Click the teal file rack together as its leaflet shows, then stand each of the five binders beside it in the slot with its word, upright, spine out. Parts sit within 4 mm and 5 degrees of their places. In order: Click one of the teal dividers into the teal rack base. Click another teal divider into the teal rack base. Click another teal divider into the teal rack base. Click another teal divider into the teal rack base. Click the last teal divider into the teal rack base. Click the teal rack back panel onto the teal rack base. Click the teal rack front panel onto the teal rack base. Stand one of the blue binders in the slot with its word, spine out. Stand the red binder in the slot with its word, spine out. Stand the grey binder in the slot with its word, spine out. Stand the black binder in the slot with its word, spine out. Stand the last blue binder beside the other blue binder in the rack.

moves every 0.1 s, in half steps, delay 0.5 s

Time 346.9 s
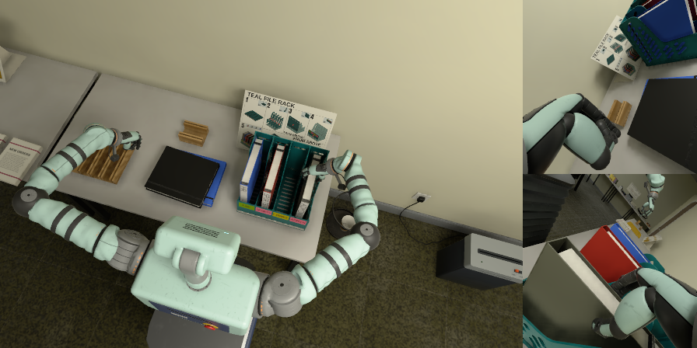C564 R567816398498600501403498524041t512514604i516569605m503568605e592759323 L394803422500600500428500431000t518463567i515460604m506463562e347744341

R499462496
R499444496
R499434498
R502432499
R501446498
R501464496
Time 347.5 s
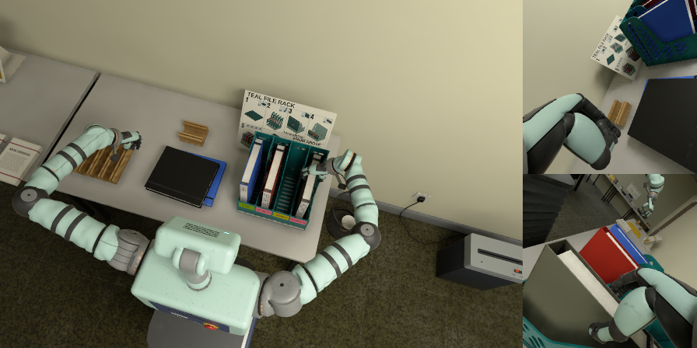C564 R566814398498600501403498524045t512511604i517568605m503568605e592757323 L394803422500600500428500431000t518463567i515460604m506463562e347744341

R501482498
R501492498
hold
hold
B500502500
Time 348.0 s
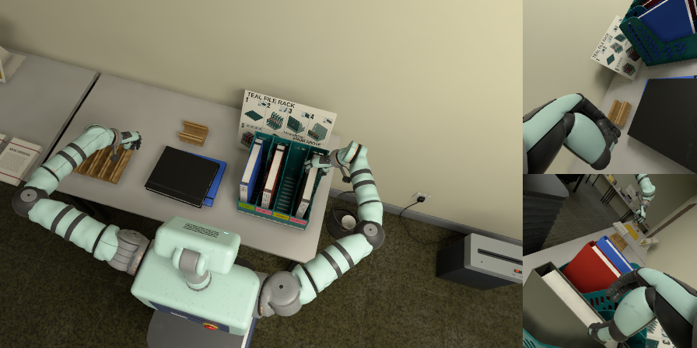C564 R566798398499600501403498524045t512511604i517568605m503568605e592750322 L394803422500600500428500431000t518463567i515460604m506463562e347744342

B500511500
B500524500
B500531500
B500527500
B500515500
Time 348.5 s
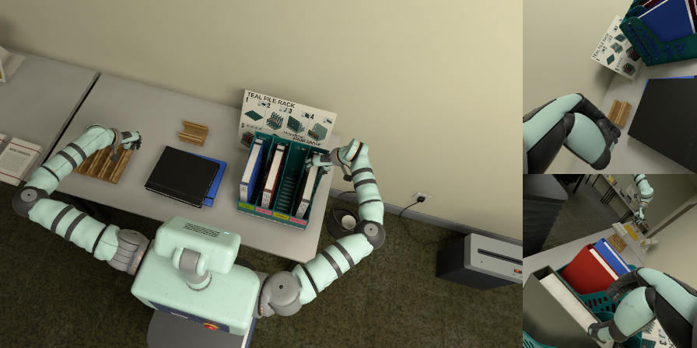C564 R566797398498600501403498524045t512511604i517568605m503568605e592750322 L394803422500600501428500431000t518463567i515460604m506463562e347744342

hold
hold
hold
hold
R484494502
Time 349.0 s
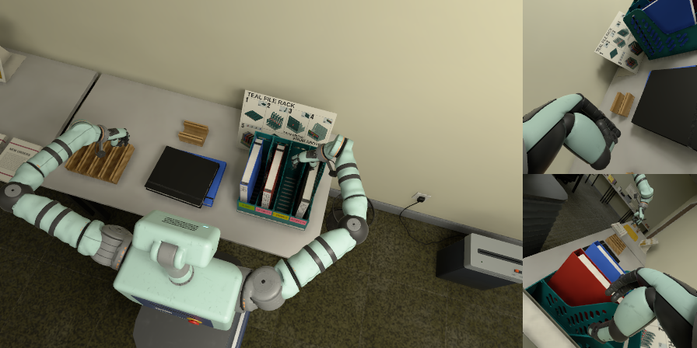C564 R551796402500600501403499524045t512511604i517568605m503568605e580750326 L379805426501600500428501431000t518463567i515460604m506463562e335744345

hold
hold
hold
hold
R491500490504492499500t500498500i500502500m500502500 L518502497
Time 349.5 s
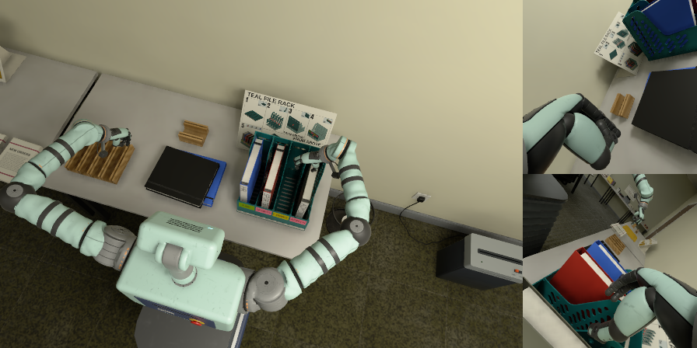C564 R556797401498600501403498524045t512511604i517568605m503568605e580750326 L383803425499600501428500431000t518463567i515460604m506463562e335744345

R466498485509484495500t500492500i500508500m500508500 L530512502501498498500
R443498475514472492500t500487500i500512500m500513500 L547526512503494495500
R426500467520462488500 L565536517505492495500
R415500464521458486500 L577544515505492495500
R410498461523458487500i500502500 L585548515507492494500
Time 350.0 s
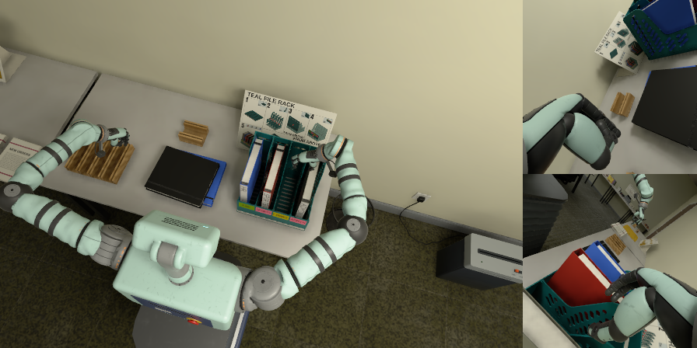C564 R554797401499600502403498523045t512511604i517568605m503568605e580750326 L383803425500600501428500431000t518463567i515460604m506463562e335744345

R411498459523456487500 L592548515507492494500
R412498454521454488500 L594550517507492494500
R413498456521456488500 L592550517507492494500
R411498459523456487500 L588548516507492494500
R412500461523456487500 L588550518507492494500
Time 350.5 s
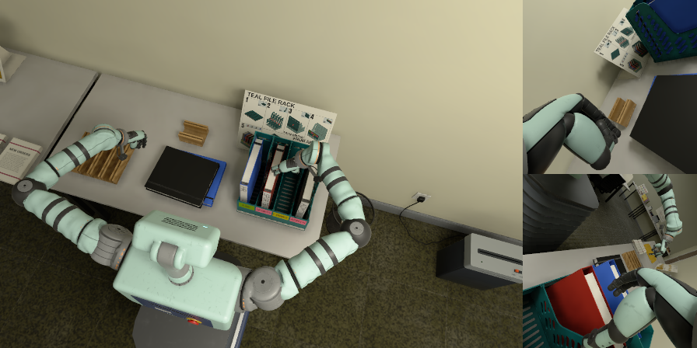C564 R533798394507597522401510488070t512498604i517580605m503581605e581748323 L401815430504600504433506426000t518463567i515460604m506463562e338759356

R414502462521456488500 L593550521506490492500
R417502463521456488500 L597548520506490492500
R419502465523456485500 L597544518507492494500
R417500463523456487500 L594544517507492494500
R414500460521456488500 L592544515507490494500
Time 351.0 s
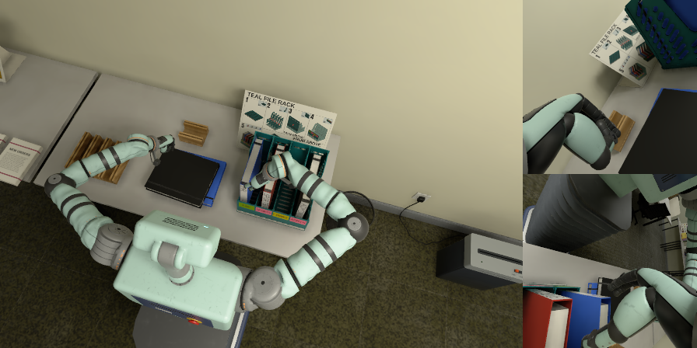C564 R508798383505589546417529453071t512497604i518581605m503581605e577745328 L427830436509599508439512422000t518463567i515460604m506463562e351779369

R416500460521456488500e434472546 L585544515507492494500
R419500463523456487500e429472543 L575540514507492494500
R421504464521458488500 L557530509505494496500
R428514466520460488500 L537518504504496499500
R445544474516468491500 L516508499
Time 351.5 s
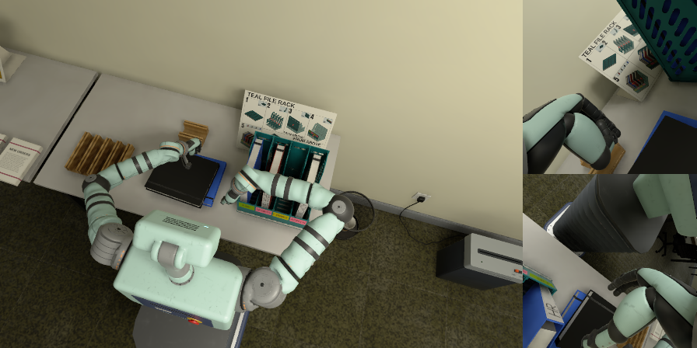C564 R484799374493577564448552432071t512497604i518581605m503581605e565741340 L453843442515598513447519418000t518463567i515460604m506463562e372798376

R461570480511480495500 L506500498
R475586484507488496500
R485590490504490499500
R491572492502494499500
R498548492502498499500
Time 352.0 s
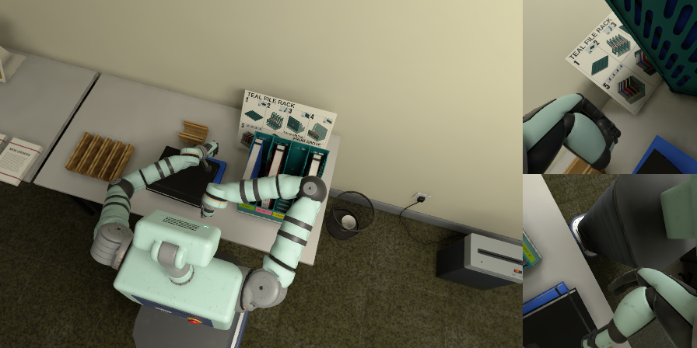C564 R463804366476565572481570431071t512497604i518581605m503581605e545737352 L466851444517597517451523416000t518463567i515460604m506463562e386806377

R500522494
R501504496
hold
hold
hold
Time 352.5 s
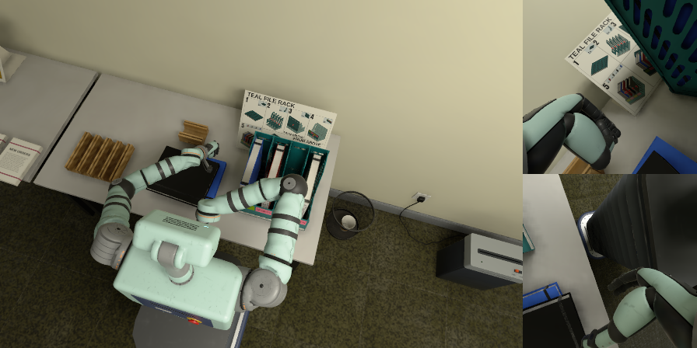C564 R459825364472563572489573432071t512497604i518581605m503581605e536750358 L466851444517597517451523416000t518463567i515460604m506463562e386806377

hold
R502498499
R502500499
hold
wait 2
L499516498
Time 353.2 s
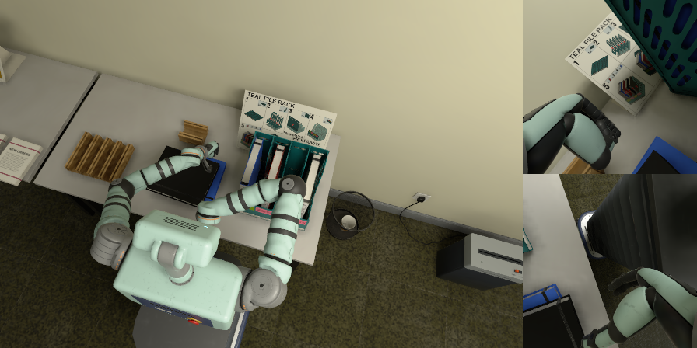C564 R459825364472563572489573432071t512497604i518581605m503581605e536751358 L466851444517597517451523416000t518463567i515460604m506463562e386806377

L498538501499500498500
L498558501
L498568501
L498554494500502500500
L496532485
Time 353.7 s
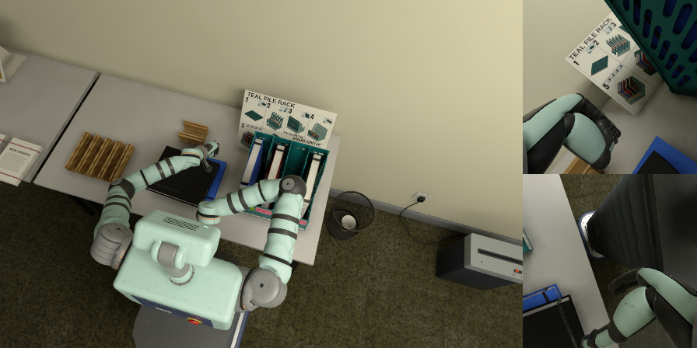C564 R459826364472563572489573432071t512497604i518581605m503581605e536751358 L466853444516597517451523416000t518463567i515460604m506463562e387807376

L495514474500504500500
L496502464500508500500
L496500455500514500500
L497500453500518500500i499497501
L499502446500520500500e467490495
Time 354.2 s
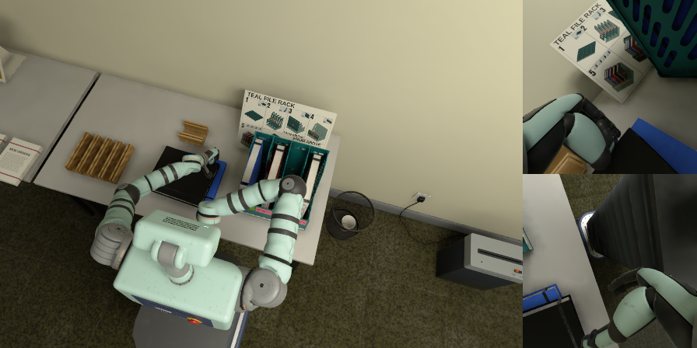C564 R459826364472563572489573432071t512497604i518581605m503581605e536751358 L466868444518597516450523416000t518463567i515460604m506463562e390812373

L497502438500522500500
L494502435500526500500
L492502436500528500500t499502501i500502500
L489502439500528500500
L488504443498526501500i501504499
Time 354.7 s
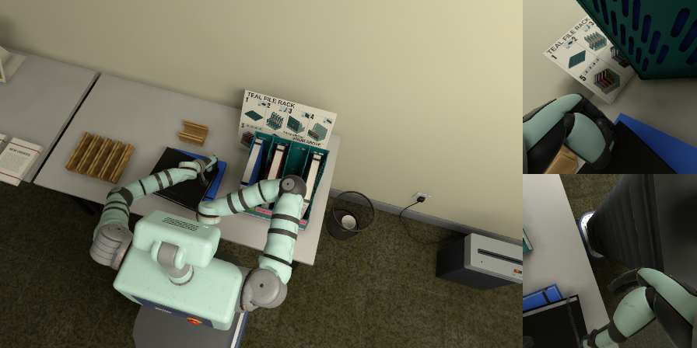C564 R459826364472563572489573432071t512497604i518581605m503581605e536751358 L465868433520597514440523424000t518462567i514456606m506463562e382811371

L485504448498524499500i501507498
L485502454499522498500t500502501i501507498
L493494467500518500500i501508497
L500486479498512501500i501508497
L506480492i501506498
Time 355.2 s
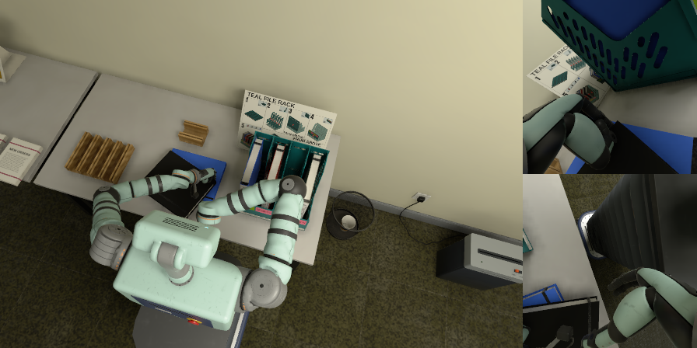C564 R459826364472563572489573432071t512497604i518581605m503581605e536751358 L462868417522597509423523441000t517463567i514456606m506463562e372806370

L508478500500504500500t500499500
L506476500
R501500498502498499500 L504470499i500499500
R499512502503492497500 L500456500i499496501
R494528508507486496500e483508505 L494440500
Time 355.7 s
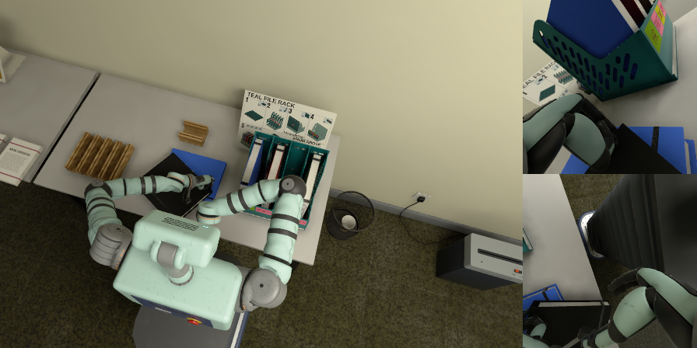C564 R459826364472563572489573432071t512497604i518581605m503581605e536751358 L461866410524597506416523451000t517464568i515463603m506463562e368801372

R488552516512476492500 L476434505i499495502
R482574524518466491500 L457432510
R477586527521460488500 L438436516i500499501
R477590529523458487500e446548507 L426438519i500499500
R479586527521460488500e451548504 L422440518499498502500
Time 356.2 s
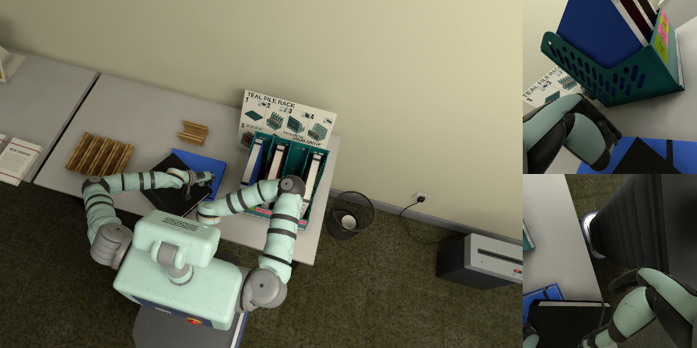C564 R458829365469561572494575434071t512497604i518581605m503581605e534752358 L461856410524597506415523452000t517464568i515463603m506463562e366794374

R483578521520466488500e458548499 L420440517497494505500i500499500
R490558515514474492500e470538498 L416440513496492507500i500501500
R496538507509482495500e482526497 L412442513496490509500i500502500
R501518502 L412442511496490509500i500501500
L411440509495490512500i500499500
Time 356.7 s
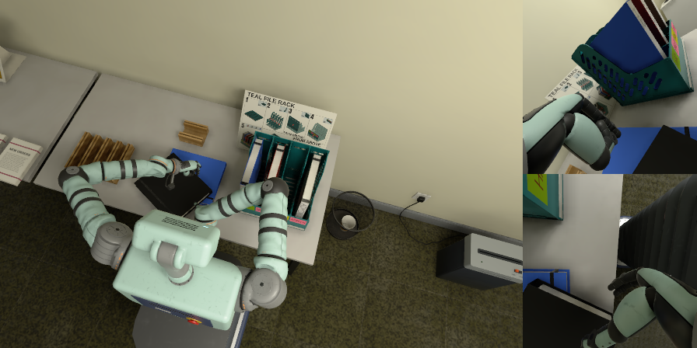C564 R451853374449553568524585452071t512497604i518581605m503581605e521764360 L444839415523597506416523452000t517463568i515460604m506463562e353772373

L413440510495488512500i500499500
L415440510495488512500
L417442509495488512500
L420444510495488512500i500499501
L424448511495490510500
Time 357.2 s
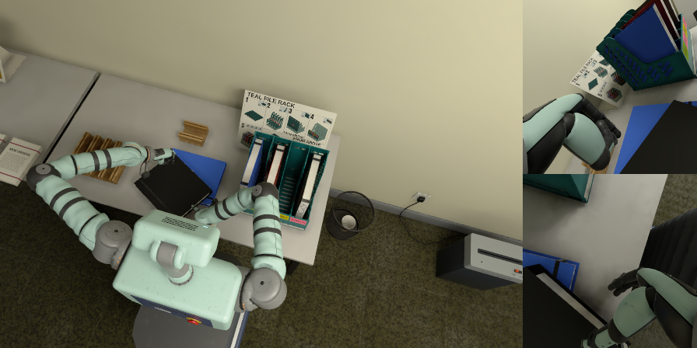C564 R449862376442550564534586463071t512497604i518581605m503581605e517770360 L419823419515599504419514443000t517463568i515460604m506463562e343752362

L430452512496490509500
L448462507498492507500i499498501
L467476501497496505500
L485486500499498504500
hold
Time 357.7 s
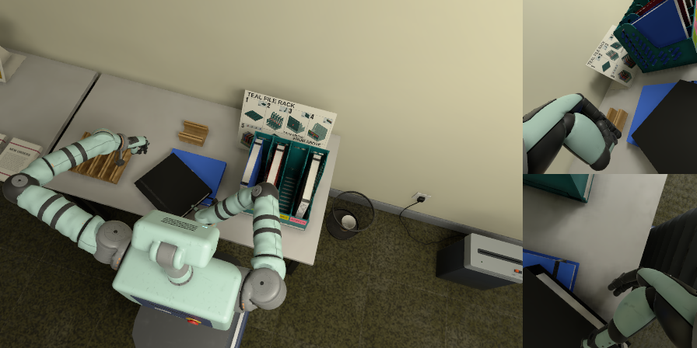C564 R449862376442550564534586463071t512497604i518581605m503581605e517770360 L395808423505600501425504434000t517463568i515461604m506463562e338743350

hold
hold
R496508507502496499500
R489520520502492501500
R480522533501490502500
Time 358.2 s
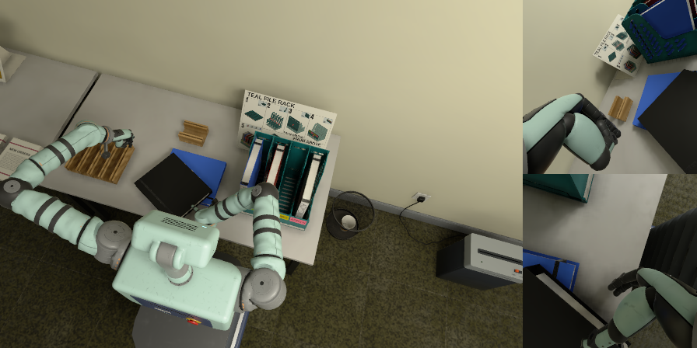C564 R449862376442550564534586463071t512497604i518581605m503581605e517770360 L387803424500600500428500431000t517463568i514460604m506463562e337741346

R472518541500492500500t500503500i500496500m500497500
R463508540t500509500i500494500m500491500
R464500533t500511500i500494500m500490500
R475496522t500505500i500494500m500495500e480512495
R486496510i500498500e495514497
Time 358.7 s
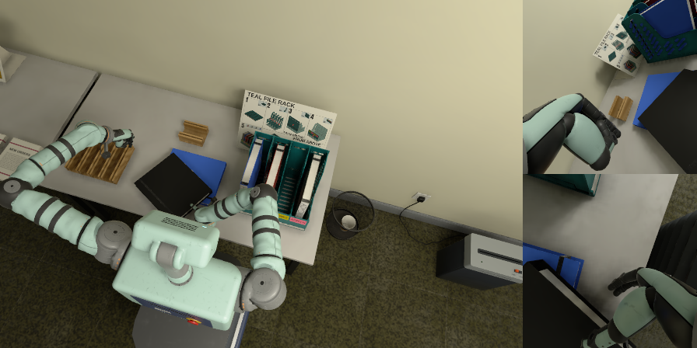C564 R446866381439550562535587465071t512497604i518581605m503581605e515773359 L387803424500600500428500431000t517463568i515460604m506463562e337741346

R495496504t501508500i500493500m500497500
Rt501519498i500487499m500493499
Rt502529494i500480498m500490498
Rt501521496i500485499m500493499
Rt502521494i500485498m500495499
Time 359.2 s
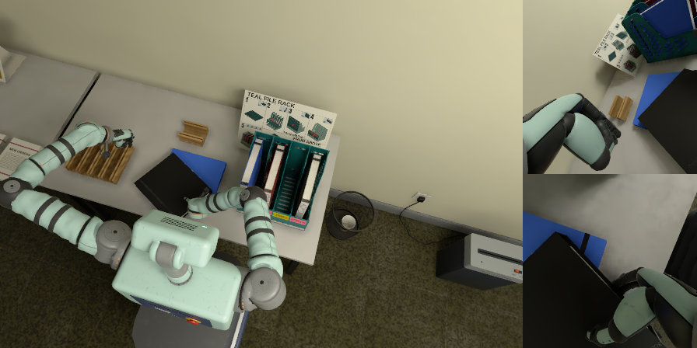C564 R438868389438550561536587466054t513506604i517573605m503572605e508776358 L387803424500600500428500431000t517463568i515460604m506463562e337741346

hold
Rt502528490i499479495m500489498
hold
Rt502528490
hold
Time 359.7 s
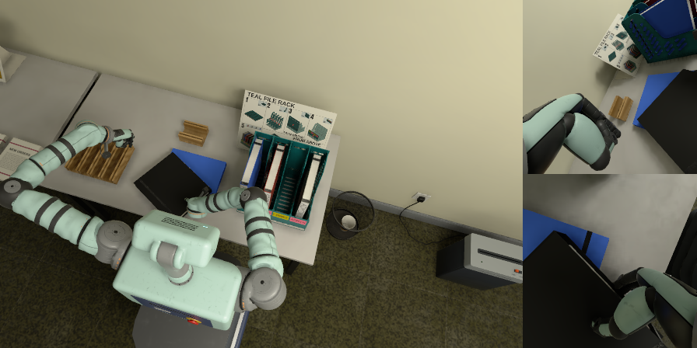C564 R438868390438549561535587466034t513518604i518565605m503564604e508777358 L387803424500600500428500431000t517463568i515460604m506463562e337741346

hold
Rt503530489i500482496
hold
hold
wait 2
R503498495
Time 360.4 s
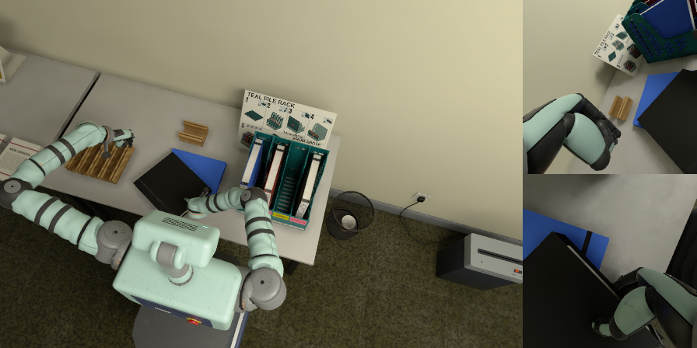C564 R438868390438548561535588466031t513518604i518562604m503562605e508777358 L387803424500600500428500431000t517463568i515460604m506463562e337741346

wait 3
R502486493
R504472493
R508454491
R512436490
R513426486
R512422484t506527490m501490497
R510420485498500499500e507432502
R508420485492502494500
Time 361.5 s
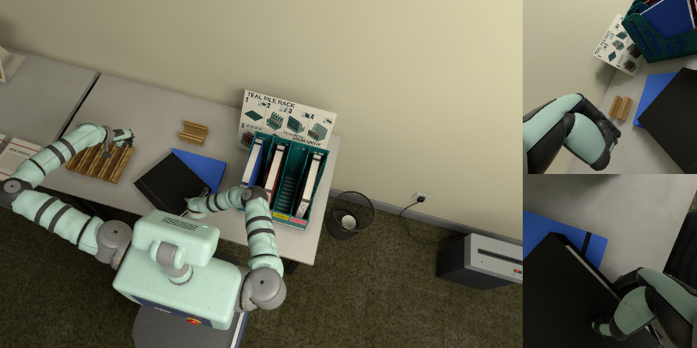C564 R439864389438549561535587466030t512518604i518561605m503562605e510772359 L387803424500600500428500431000t517463568i515460604m506463562e337741346

R507426488487506489500
R507432490481508485500
R508432491477508479500
R506434492475510478500
R507432490475510478500
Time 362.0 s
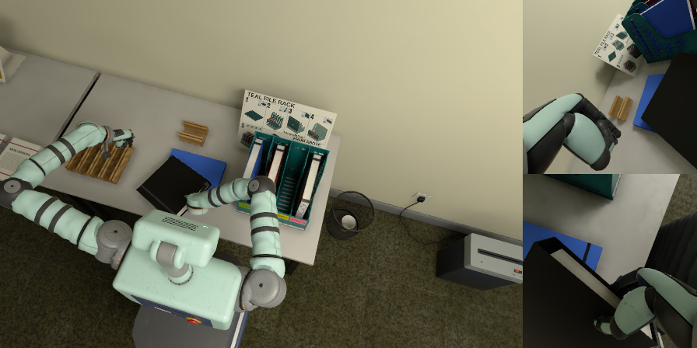C564 R442844386439552560537586464027t513521604i518560605m504561604e514754360 L387803424500600500428500431000t517463568i515460604m506463562e337741346

R509430489475512478500
R511428487473514479500
R511426487474516480500
R512424492475518484500
R512422497475520484500
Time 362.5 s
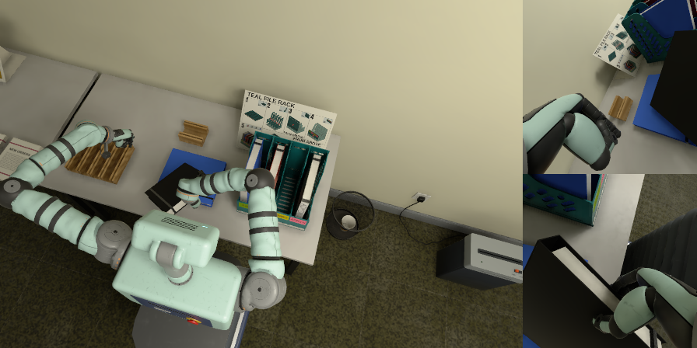C564 R444829383453571553547570447026t514521604i518560605m504561604e511742359 L387803424500600500428500431000t517463568i515460604m506463562e337741346

R508426500475520486500
R504430501476522488500e473494493
R502436499480526489500t500525490e479508500
R500444500486528494500e488512503
R497448503489532499500e495510504
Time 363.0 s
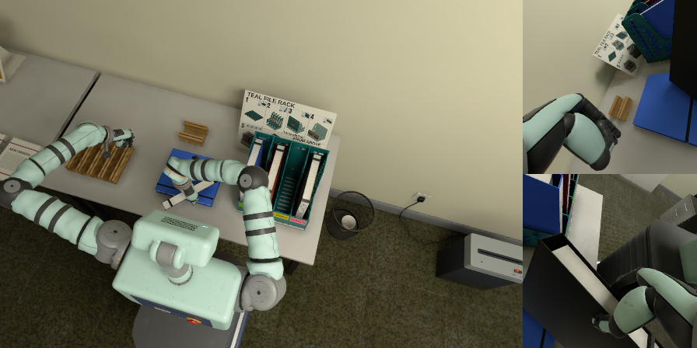C564 R448811380475590536550543425026t515521604i518560605m504560604e506732355 L387803424500600500428500431000t517463568i515460604m506463562e337741346

R493452506494536502500
R491454507496536501500
R491454507498536501500
R489454505499538502500
R487456506497538503500
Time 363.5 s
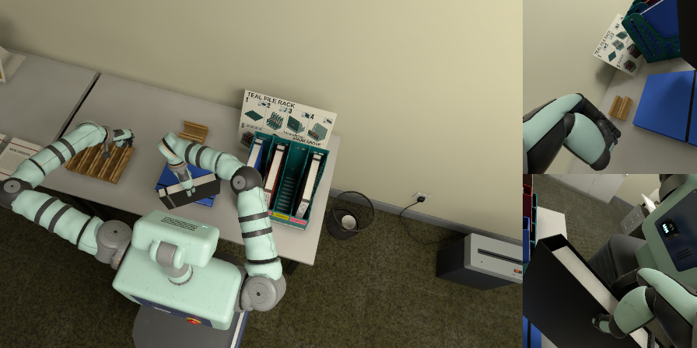C564 R449792380493598518531519407026t514521604i518560605m504561604e501731354 L387803424500600500428500431000t517463568i515460604m506463562e337741346

R490456507497536503500
R491458507497536503500
R491458507499538502500
R491456505499538502500
R491454505497536503500
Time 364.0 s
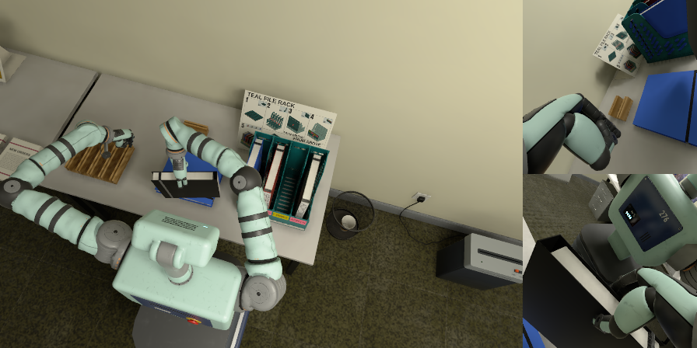C564 R446781383497599515496515401026t514521604i518560605m504561604e501729353 L387803424500600500428500431000t517463568i515460604m506463562e337741346

R492454509497536503500
R490454507497536503500
R489454505497536503500
R491454505497536503500
R495454504497538503500
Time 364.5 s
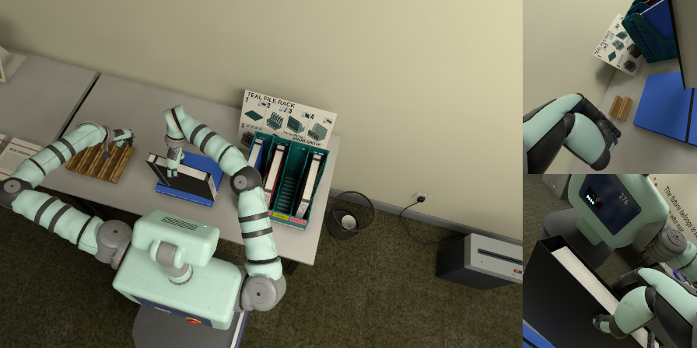C564 R442770386500599512461512409026t514521604i518560605m504561604e501727353 L387803424500600500428500431000t517463568i515460604m506463562e337741346

R495458504499538502500
R493460504499536502500
R493456504497536503500
R493454504497536503500
R493454504497536503500
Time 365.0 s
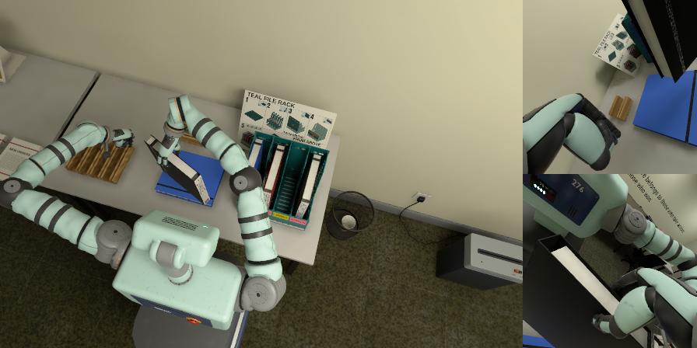C564 R439758389502600508431507427026t514522604i518560605m504561604e501724351 L387803424500600500428500431000t517463568i515460604m506463562e337741346

R493454506497536503500
R495456504497534503500
R494460502497532503500
R496468501498524501500
R499478498500514500500
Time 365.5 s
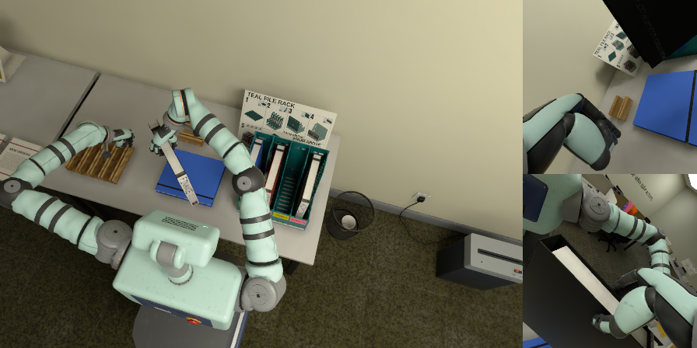C564 R437747391502600504410503456026t514522604i518560605m504561604e502720349 L387803424500600500428500431000t517463568i515460604m506463562e337741346

R501488496501508502500
hold
hold
hold
hold
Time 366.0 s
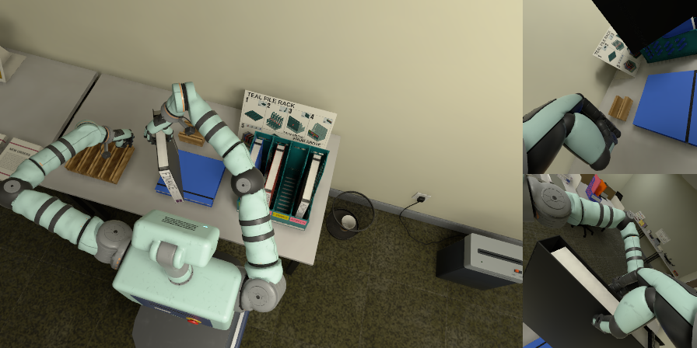C564 R435739393501600500402501481026t514522604i518560605m504561604e501717347 L387803424500600500428500431000t517463568i515460604m506463562e337741346

R502494493
R504494491
hold
hold
hold
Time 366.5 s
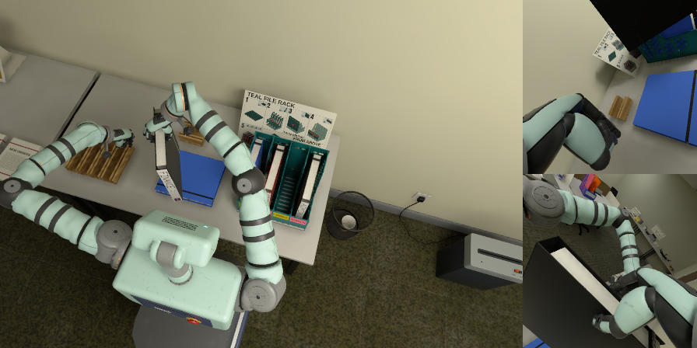C564 R434738394500600500401500485026t514522604i518560605m504561604e502716347 L387803424500600500428500431000t517463568i515460604m506463562e337741346

R522494496500502500500
R545494496500504500500
R577496499500508500500
R602498500500510500500
R612498499500512500500
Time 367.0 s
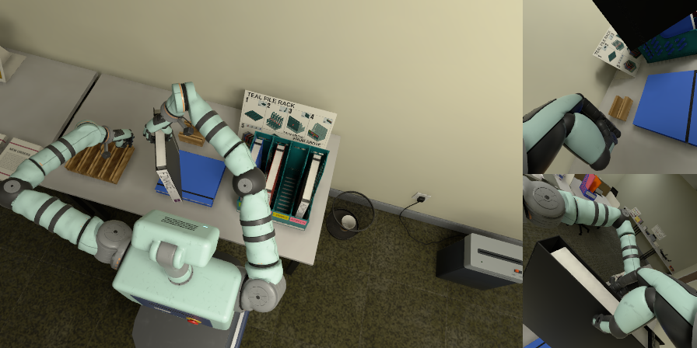C564 R434738393500600500401500485026t514522604i518560605m504561604e503716347 L387803424500600500428500431000t517463568i515460604m506463562e337741346

R612498499500512500500
R610494500500512500500
R609490504499512498500
R610488506499512498500
R612490505498512501500
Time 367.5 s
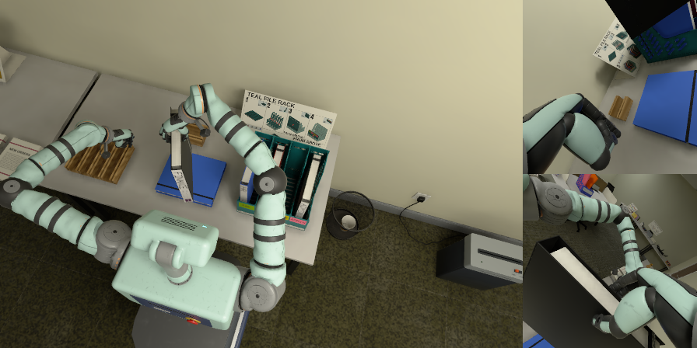C564 R453739394500600501400500492026t514522604i518560605m504561604e526714345 L387803424500600500428500431000t517463568i515460604m506463562e337741346

R612492505498512501500
R611496504499512498500
R611494502499512498500
R609490502500512500500
R607492505500512500500
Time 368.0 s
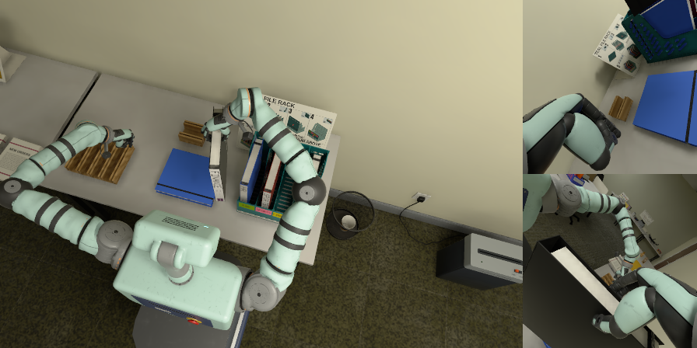C564 R483738396500600501400500504026t514522604i518560605m504561604e548714338 L387803424500600500428500431000t517463568i515460604m506463562e337741346

R607494505500512500500
R607494505499512498500
R607494503499512498500
R596500502500510500500
R578510503500508500500
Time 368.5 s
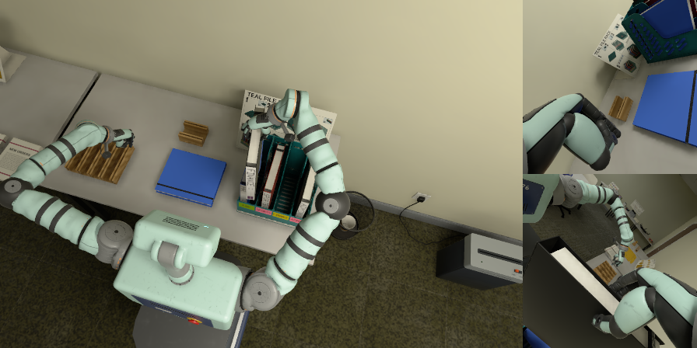C564 R514738398499600500401499515026t514522604i518560605m504561604e561717330 L387803424500600500428500431000t517463568i515460604m506463562e337741346

R549534503501506498500
R521560500
R509576502
R505578505
R504568507
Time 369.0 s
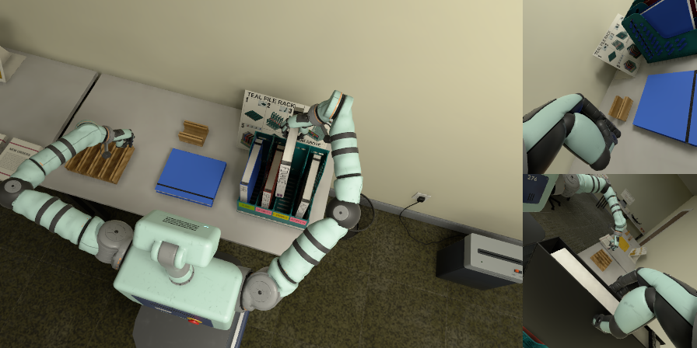C564 R542739400498600500403498526026t514522604i518560605m504561604e566720328 L387803424500600500428500431000t517463568i515460604m506463562e337741346

R503556510
R501550512
R501548512
R501546510
R502546508
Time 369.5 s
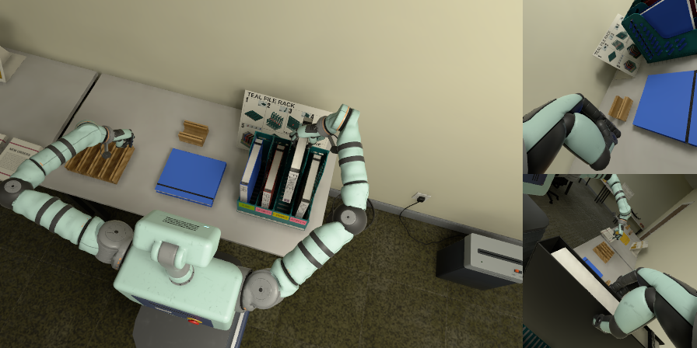C564 R547759402500600501404499528026t514522604i518560605m504561605e572729326 L387803424500600500428500431000t517463568i515460604m506463562e337741346

R503546503
R502546499
R499546498
R499544496
R500542492
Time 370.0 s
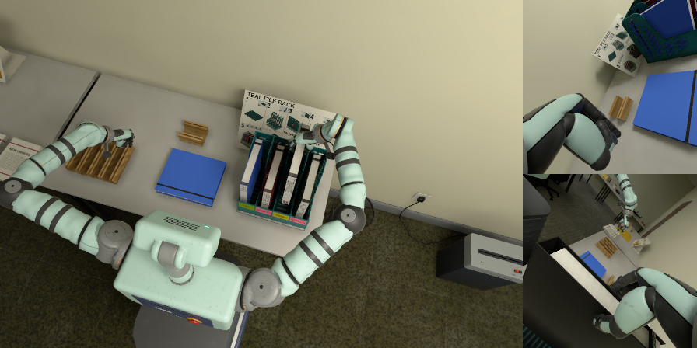C564 R548773405499600501404499527026t514522604i518560605m504561604e573735329 L387803424500600500428500431000t517463568i515460604m506463562e337741346

R501542489
R501542489
R501542489
R499542490
R497542490
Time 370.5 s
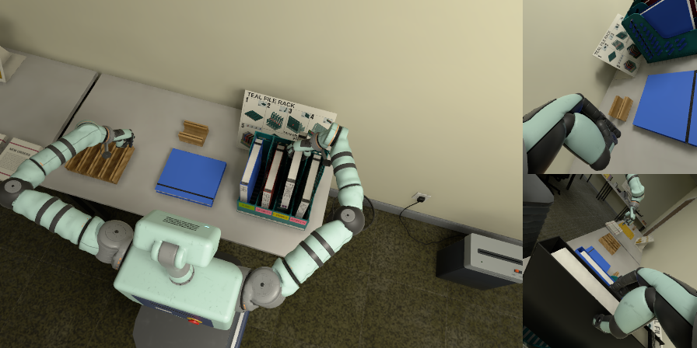C564 R548788406500600501404499527026t514522604i518560605m504561604e575742330 L387803424500600500428500431000t517463568i515460604m506463562e337741346

R495540491t502524491i499483495
R496536493
R498526494
R498514494
R499502496
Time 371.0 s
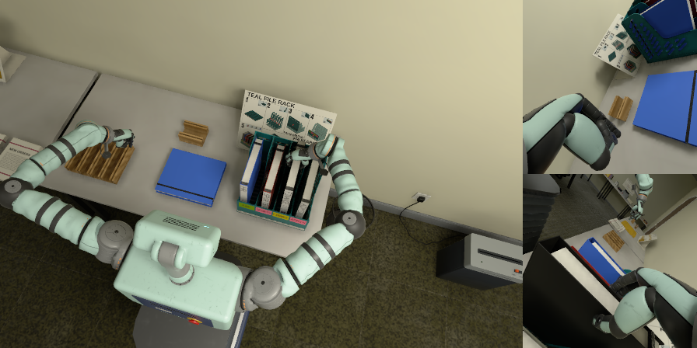C564 R548803404500600501404499528026t514522604i518560605m504561605e578749328 L387803424500600500428500431000t517463568i515460604m506463562e337741346

hold
hold
hold
hold
R499492498
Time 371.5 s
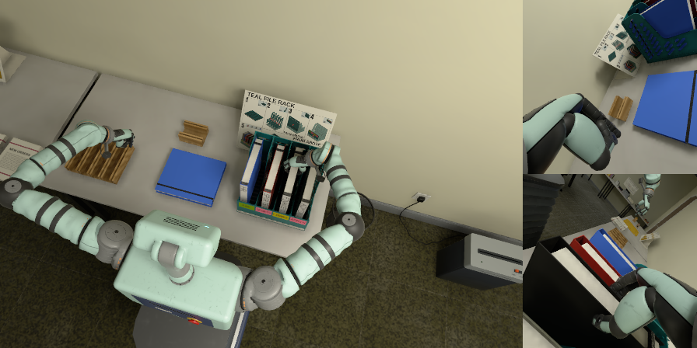C564 R547812403499600501404499527026t514522604i518560605m504561604e578753329 L387803424500600500428500431000t517463568i515460604m506463562e337741346

R498492501
hold
R499492498
hold
hold
